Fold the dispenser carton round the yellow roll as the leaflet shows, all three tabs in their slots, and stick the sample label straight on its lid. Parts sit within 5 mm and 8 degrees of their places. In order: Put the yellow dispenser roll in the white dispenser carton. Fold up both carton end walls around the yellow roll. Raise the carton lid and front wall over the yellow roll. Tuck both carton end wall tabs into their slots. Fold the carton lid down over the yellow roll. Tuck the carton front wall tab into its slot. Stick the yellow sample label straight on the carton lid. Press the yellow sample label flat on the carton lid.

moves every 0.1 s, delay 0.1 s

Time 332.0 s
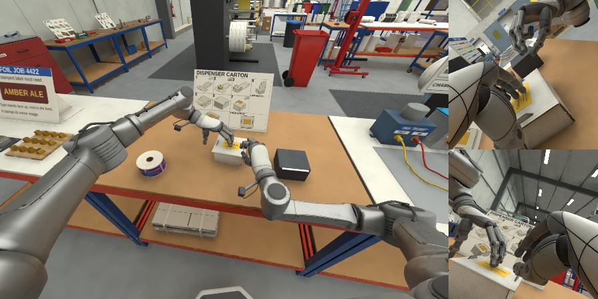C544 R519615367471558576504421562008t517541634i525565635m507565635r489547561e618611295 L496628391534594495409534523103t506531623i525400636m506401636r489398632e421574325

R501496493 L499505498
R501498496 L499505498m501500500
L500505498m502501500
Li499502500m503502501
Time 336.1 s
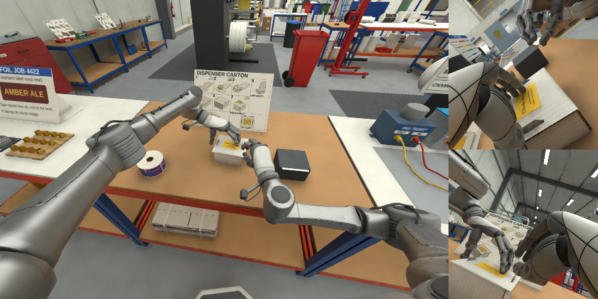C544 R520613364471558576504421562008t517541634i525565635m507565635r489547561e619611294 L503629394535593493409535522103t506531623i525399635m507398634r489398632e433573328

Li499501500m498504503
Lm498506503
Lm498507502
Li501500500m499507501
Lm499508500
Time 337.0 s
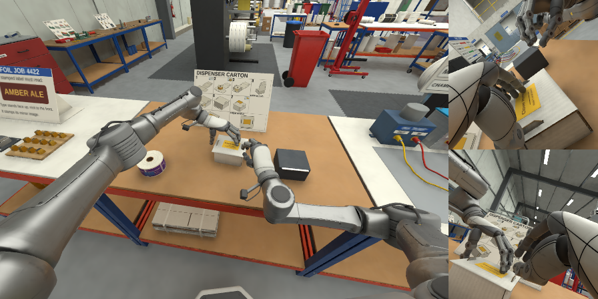C544 R520613364471558576504421562008t517541634i525565635m507565635r489547561e619611294 L503629394536593492410537522103t506531623i525400635m506400635r489398632e433573328

L495495500m500505500
L490495500m500501501
L485496501m500496501
L485498502
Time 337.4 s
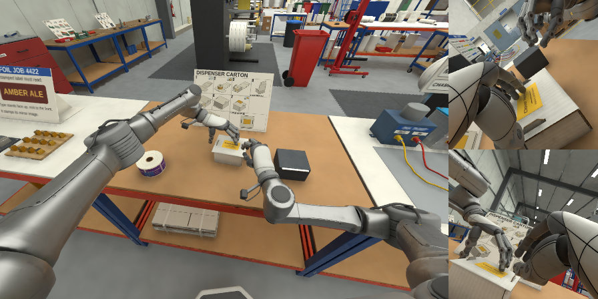C544 R520613364471558576504421562008t517541634i525565635m507565635r489547561e619611293 L501628394534594492409535522103t506531623i525400635m506405635r489398632e432572327

L489502501
L494504499m500498500
L497505498
L499504498
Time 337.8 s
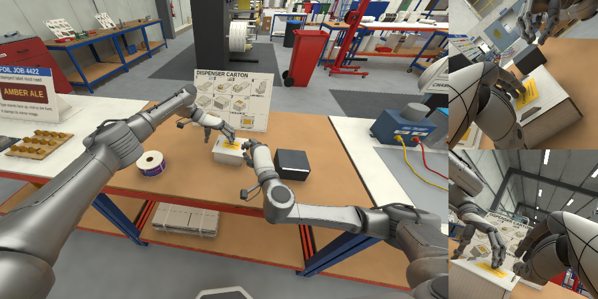C544 R520613364471558576504421562008t517541634i525565635m507565635r489547561e619611293 L497628396534594492409535522103t506531623i525400635m506400635r489398632e432572327

L500505497
Lm500502501
Li499501500m500503501
Lm500504502
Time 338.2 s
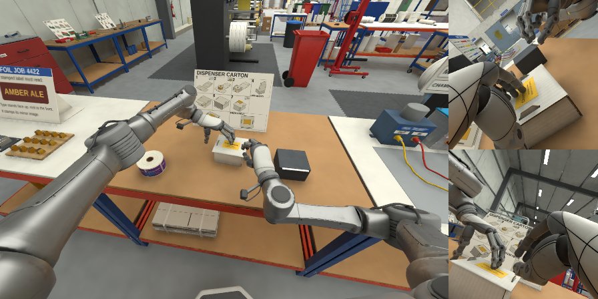C544 R520613364471558576504421562008t517541634i525565635m507565635r489547561e619611294 L497629396535593493409536522103t506531623i525399635m506398635r489398632e433573328

Lm500505502
Lm501505503
Lm501506502
Li501500500
L500504497
L500501497m500505500
L498498497m500504499
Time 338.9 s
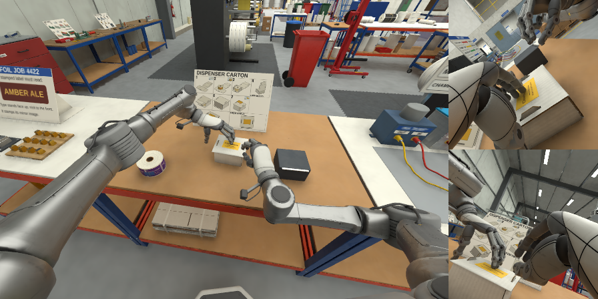C544 R520613364471558576504421562008t517541634i525565635m507565635r489547561e619611294 L497629396536593493409536522103t506531623i525400635m507400636r489398632e432573328

L496496498m500503498
L491496499m500501498
L486496500m500498499
L486499500m500497501
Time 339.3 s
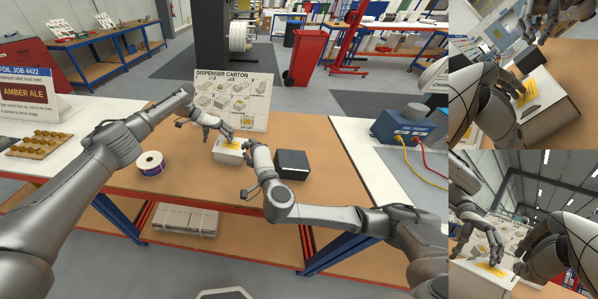C544 R520613364471558576504421562008t517541634i525565635m507565635r489547561e619611293 L494628396534594493409535522103t506531623i525400635m507403634r489398632e431572327

L490502499m500497501
L495503498
L497504498
L498504498
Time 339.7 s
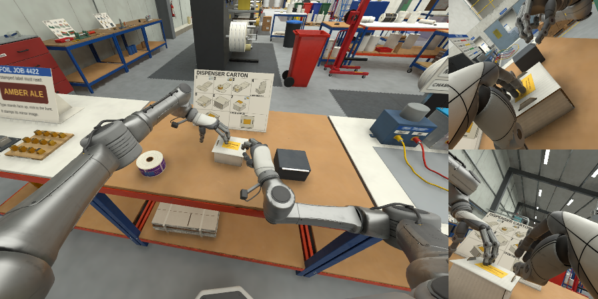C544 R520613364471558576504421562008t517541634i525565635m507565635r489547561e619611293 L491629397534594493409535522103t506531623i525400635m507398635r489398632e430572327

L499504497i499500500m499503501
Lm499505502
Li499502501m499507502
L500504498m499507502
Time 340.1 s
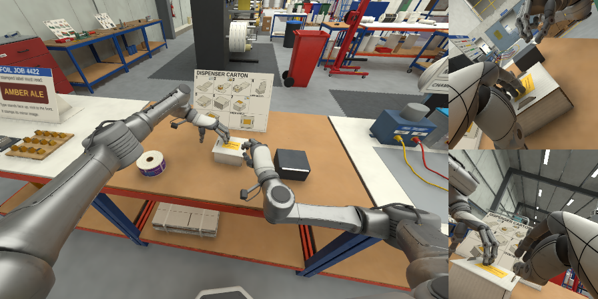C544 R520613364471558576504421562008t517541634i525565635m507565635r489547561e619611293 L491629397535593493409536522103t506531623i524399635m506397635r489398632e431572328

L500504498i500502501m500508502
Li501501500m500509501
Lm500509501
Li502499499m500510500
L499503498i502497498m500510499
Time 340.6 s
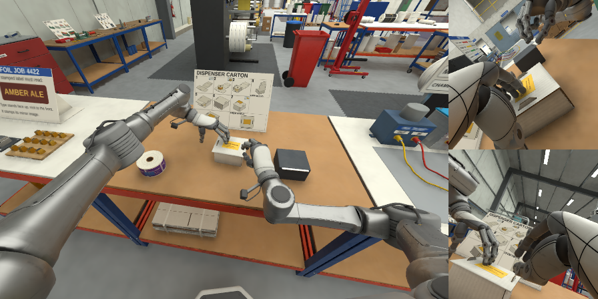C544 R520613364471558576504421562008t517541634i525565635m507565635r489547561e619611294 L491629397536593492410537522103t506531623i525400636m507399636r489398632e432572328

L499500497i500499499e503495502
L498497497i499500500m500509499
L497494496
L497495494501500501500m500501500
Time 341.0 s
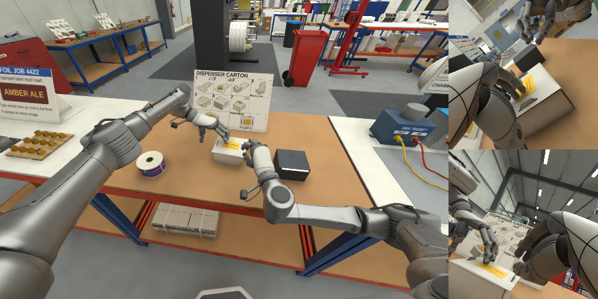C544 R520613364471558576504421562008t517541634i525565635m507565635r489547561e619611293 L491628397534594492409535522103t506531623i525399635m506406635r489398632e430571328

L496496491502500500500m500494501
L497499489502500499500m500493501
L497502491502500499500m500494500
L498504495
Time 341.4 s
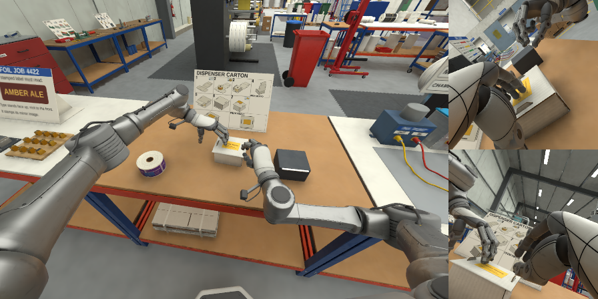C544 R520613364471558576504421562008t517541634i525565635m507565635r489547561e619611293 L490628394534594495409535523103t506531623i525399635m507401636r489398632e422573326

L499504498
L500504498
L500504498
Lm499501501
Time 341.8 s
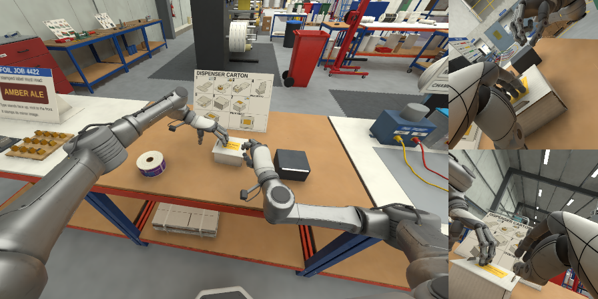C544 R520613364471558576504421562008t517541634i525565635m507565635r489547561e619612293 L490629394535593495409535523103t506531623i525399635m507399635r489398632e421574325

Li499501501m499502502
Li499502501m499503503
Lm500504503
Li499502501m500504502
Li500501500m500504501
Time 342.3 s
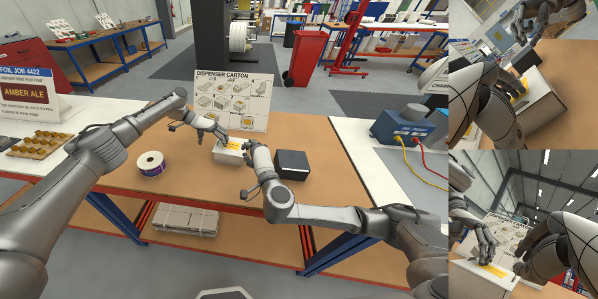C544 R520613364471558576504421562008t517541634i525565635m507565635r489547561e619612293 L490629394536593495410536523103t506531623i524400636m506399636r489398632e421575326

Li501499500m500504499
L501502498i502498499
L500497498i502496498m500502498
L498491498i502495498
L497484498i500499500m501500499
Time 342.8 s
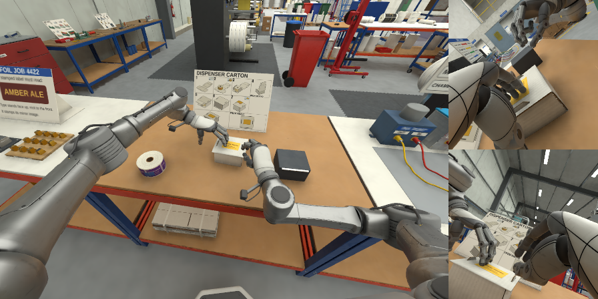C544 R520613364471558576504421562008t517541634i525565635m507565635r489547561e619612293 L490629393536593495410536523103t506531623i526399635m506401635r489398632e421574325

L495481499i499502501m500498500
L493483501m500498501
L491485503
L488486504e503488503
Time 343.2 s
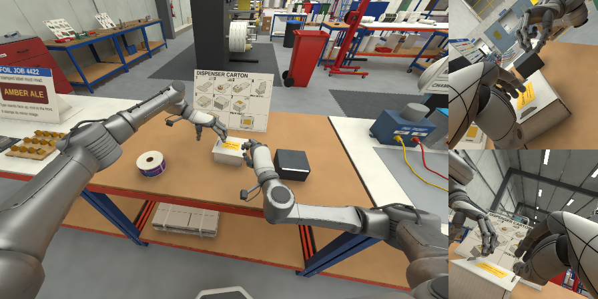C544 R520613364471558576504421562008t517541634i525565635m507565635r489547561e619612293 L488623394535594495409535523103t506531623i525399635m507400635r489398632e418571325

L484487505
L481487507
L479489508
L479492509
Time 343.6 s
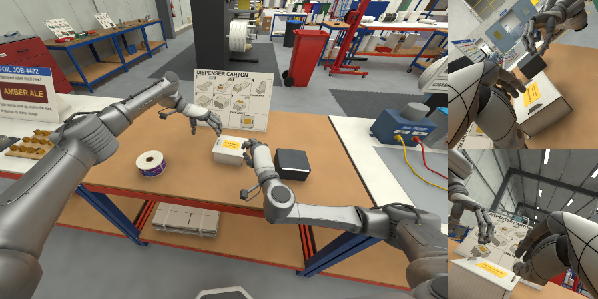C544 R520613364471558576504421562008t517541634i525565635m507565635r489547561e619611293 L482616397535594495409535523103t506531623i525399635m507400635r489398632e418566326

L481494508
L484496505
L489498501
hold
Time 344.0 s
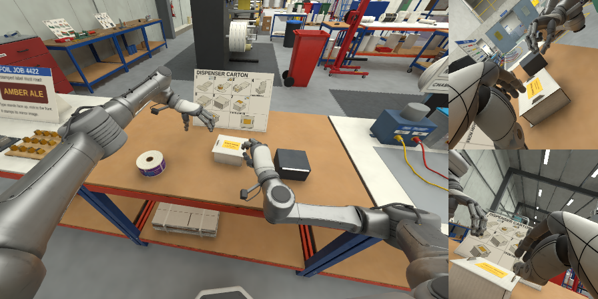C544 R520613364472558576504421562008t517541634i525565635m507565635r489547561e619611293 L473614401535593495409535523103t506531623i525399635m507400635r489398632e425562328

hold
hold
hold
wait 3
L504500494
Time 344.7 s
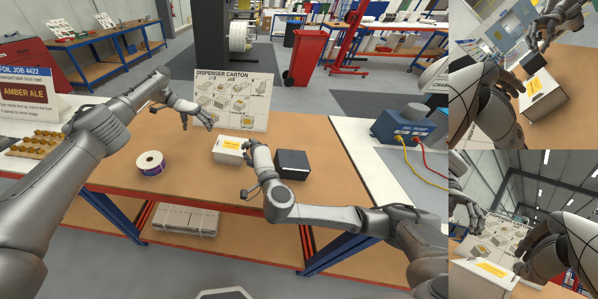C544 R520613364471558576504421562008t517541634i525565635m507565635r489547561e619611293 L472614402535594495409535523103t506531623i525399635m507400635r489398632e426562328

L509503492
L514507490
L519508490499499500500
L522509490e502507499
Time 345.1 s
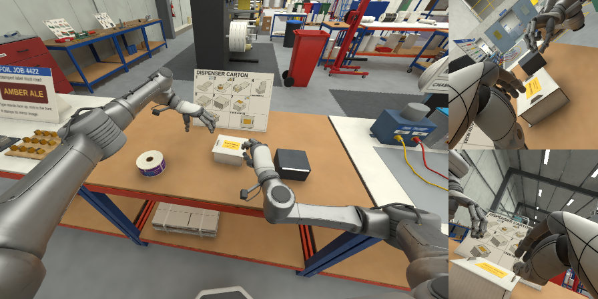C544 R520613364471558576504421562008t517541634i525565635m507565635r489547561e619611293 L476616400534594495409535523103t506531623i525399635m507400635r489398632e423564327

L523508490
L523508489
L522509489
L523509489
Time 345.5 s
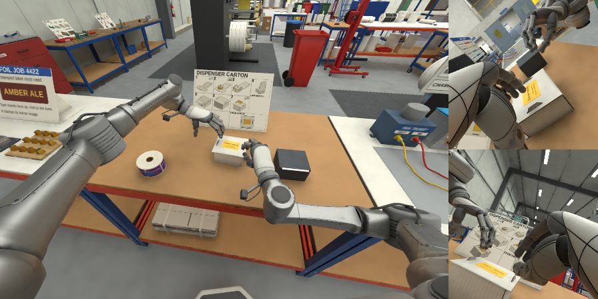C544 R520613364471558576504421562008t517541634i525565635m507565635r489547561e619611293 L486620396534594494409534522103t506531623i525399635m507400635r489398632e421568327

L524507490
L523506490
L519506491e509503501
L511507494
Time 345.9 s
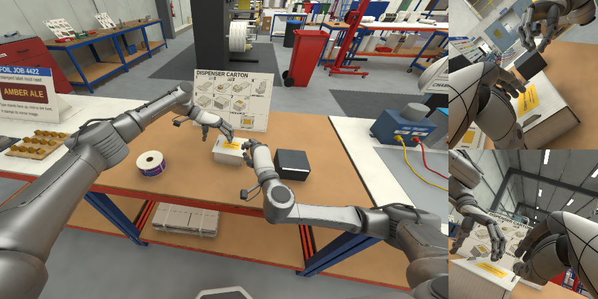C544 R520613364471558576504421562008t517541634i525565635m507565635r489547561e619611293 L496624393534594494409534522103t506531623i525399635m507400635r489398632e423572326

L505507497
hold
L500500498
hold
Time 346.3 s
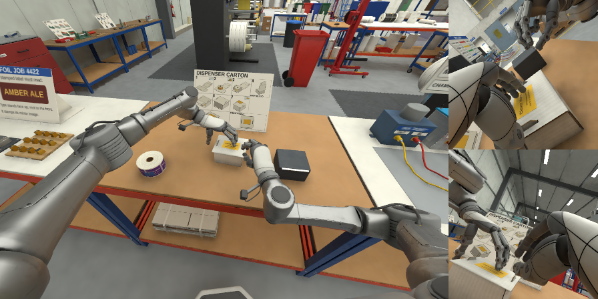C544 R520613364471558576504421562008t517541634i525565635m507565635r489547561e619611293 L500628392534594494409535522103t506531623i525399635m507400635r489398632e424573326

hold
L499499498
hold
L499499499
L499499500
hold
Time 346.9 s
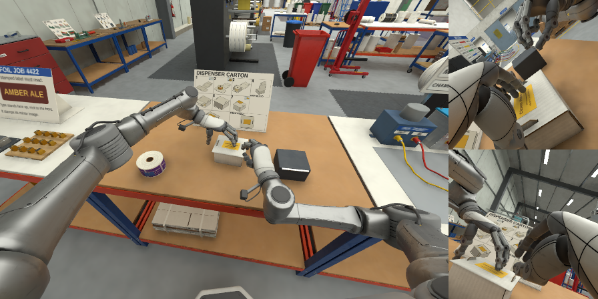C544 R520613364471558576504421562008t517541634i525565635m507565635r489547561e619611293 L500628392534594494409535522103t506531623i525399635m507400635r489398632e424573326

hold
hold
L499500498
L499501498
L499502498
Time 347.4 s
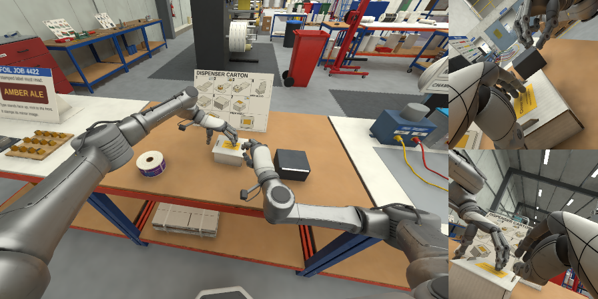C544 R520613364471558576504421562008t517541634i525565635m507565635r489547561e619611293 L500628392534594494409535522103t506531623i525399635m507400635r489398632e425573326

L499501499
L499500499
L499500498500500500500
hold
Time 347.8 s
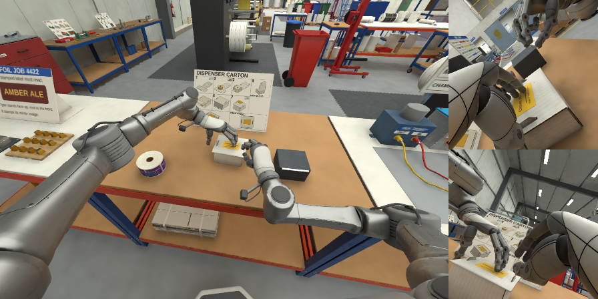C544 R520613364471558576504421562008t517541634i525565635m507565635r489547561e619611293 L500629392534594494409535522103t506531623i525399635m506399635r489398632e426574326

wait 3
L499501498m500500501
L498501499m501501501
L497500499
L496500499m501503501
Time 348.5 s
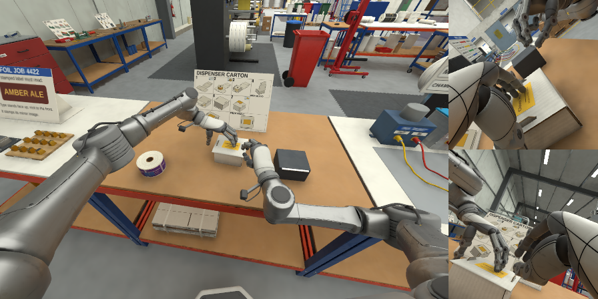C544 R520613364471558576504421562008t517541634i525565635m507565635r489547561e619611293 L499629393535594494409535522103t506531623i525399635m506398635r489398632e426574326

L496500499m500505500
L495500499m500507499
L495500500m499508499
Lm499508499
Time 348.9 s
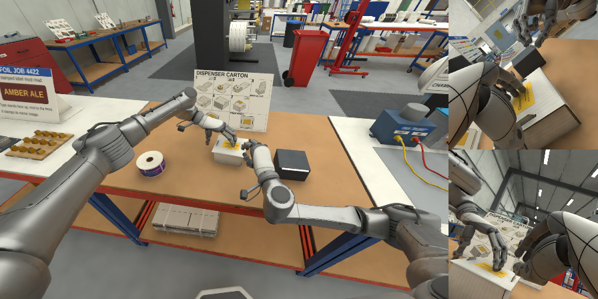C544 R520613364471558576504421562008t517541634i525565635m507565635r489547561e619611293 L498629393535594494409535522103t506531623i525399635m507398636r489398632e425574326

hold
Lm499506500
Lm499504501
Lm500502502
L498502499m500501502
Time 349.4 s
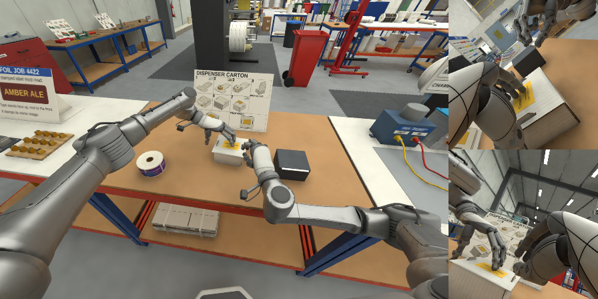C544 R520613364471558576504421562008t517541634i525565635m507565635r489547561e619611293 L498629393535593494409535522103t506531623i525399635m506401635r489398632e426574326

L497503499m501499502
L497504499m501498501
L497505499
L496505499m501501499
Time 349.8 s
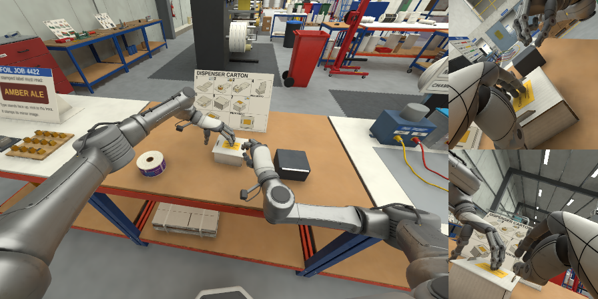C544 R520613364471558576504421562008t517541634i525565635m507565635r489547561e619612293 L497629394536593494409536522103t506531623i525399635m507397636r489398632e426574326

L496504499i499501500m501504499
Li499502500m500507499
L498502498i499505501m500512500
Li499506501m500513500
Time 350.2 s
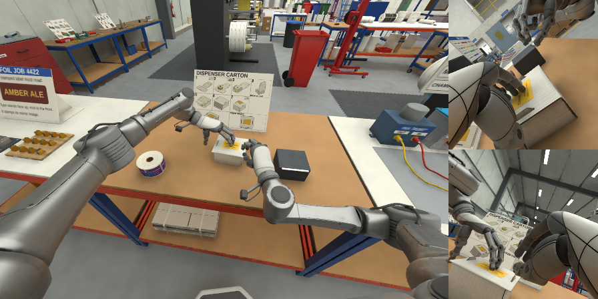C544 R520613364471558576504421562008t517541634i525565635m507565635r489547561e619612293 L496630394536593494409536522103t506531623i525398635m507395635r489398632e426574326

Li499507501m500512500
L497503499i500508501m500512500
L494503500i500507500
L490503501i501507500m500510501
L487503501i501505500
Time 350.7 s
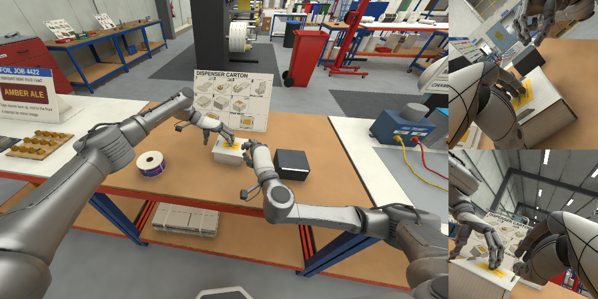C544 R520613364471558576504421562008t517541634i525565635m507565635r489547561e619612294 L496629394536593494409536522103t506531623i524400636m507399635r489398632e425574327

L486503501i501503500m500508502
L486503501i501500500
L487503501i500498501m499508501
L489500501i499497501m499511500
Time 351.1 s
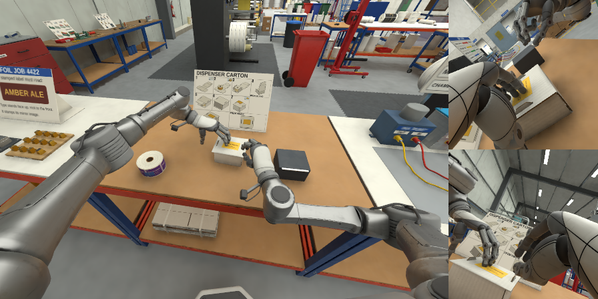C544 R520613364471558576504421562008t517541634i525565635m507565635r489547561e619612293 L491629395536593494409536522103t506531623i526402635m507397636r489398632e424574326

L491495500i499497500
L493485500i498497499
L495477500i500499499m501505498e498485503
L495472500i500501500m501496499
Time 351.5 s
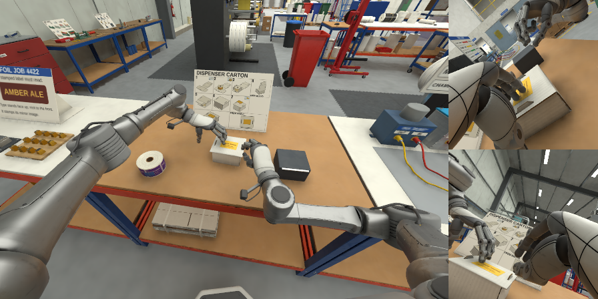C544 R520613364471558576504421562008t517541634i525565635m507565635r489547561e619611293 L488627395535594494409535522103t506531623i524398636m506407636r489398632e422573326

L495474498i501502500m501492499
L496483498
Lm500496500
L499499499
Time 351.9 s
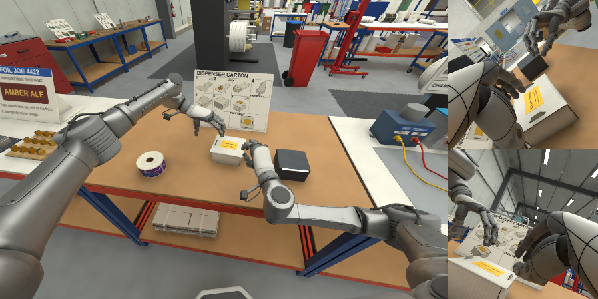C544 R520614364471558576504421562008t517541634i525565635m507565635r489547561e619612293 L486617396534594495409535522103t506531623i525399635m507401635r489398632e419567326

hold
L499499498
Rt499494501i501501501m500501500r500498508 Lt502484508i493494500m499525492r499526495
R500496497t498491501i501505501m500504500 L495497497t503477511i493490500m499552456r499558463
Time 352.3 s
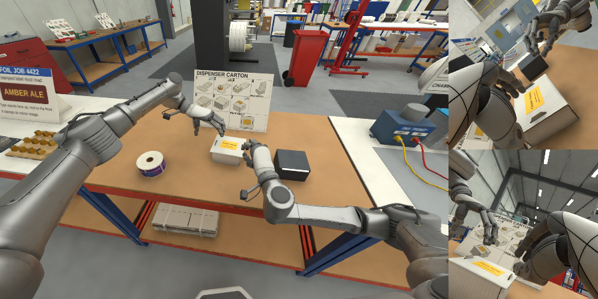C544 R520614364471558576504421562008t517541634i525565635m507565635r489547561e619612293 L486617396534594494409535522103t506531623i525400635m507400635r489398632e419567326

R500493494t498488500i500508500m500508500r500499507 L490495498t502481509i493490499m500548450r500554441
R501490491t498488500i500510500m500510500r500499505e503497503 L485493498
R502487490t498488500i500511500m500511500 L481491498m501504487
R502486489t498489500i500511500m500511500r500499502 L479490498m501501494r501499493e494493500
